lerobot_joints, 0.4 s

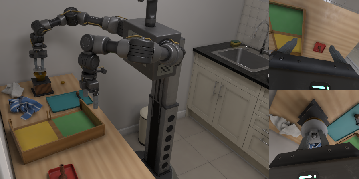R joints 103 47 -127 57 -64 28 46, 597 -540 197, 8 12 -99, -84 54 0, 33. L joints 113 29 -105 98 -84 20 157, 538 233 326, 0 0 -100, 0 100 0, 110. Torso joints 886. Base. Camera 957 1265 1010, -48 -73 -49, -85 52 5
{"right_j1.pos": 102.7, "right_j2.pos": 47.4, "right_j3.pos": -127.2, "right_j4.pos": 57.2, "right_j5.pos": -64.5, "right_j6.pos": 27.8, "right_j7.pos": 45.9, "right_grip.pos": 30, "left_j1.pos": 113.4, "left_j2.pos": 29.5, "left_j3.pos": -105.3, "left_j4.pos": 98.0, "left_j5.pos": -83.9, "left_j6.pos": 19.6, "left_j7.pos": 156.9, "left_grip.pos": 100, "t1.pos": 886.0, "forward.pos": 0.0, "left.pos": 0.0, "turn_left.pos": 0.0}

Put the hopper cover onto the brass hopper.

{"right_j1.pos": 102.3, "right_j2.pos": 47.4, "right_j3.pos": -126.9, "right_j4.pos": 57.4, "right_j5.pos": -64.2, "right_j6.pos": 27.5, "right_j7.pos": 46.2, "right_grip.pos": 21, "left_j1.pos": 113.5, "left_j2.pos": 29.6, "left_j3.pos": -105.2, "left_j4.pos": 98.2, "left_j5.pos": -83.9, "left_j6.pos": 19.6, "left_j7.pos": 157.0, "left_grip.pos": 100, "t1.pos": 885.9, "forward.pos": 0.0, "left.pos": 0.0, "turn_left.pos": 0.0}
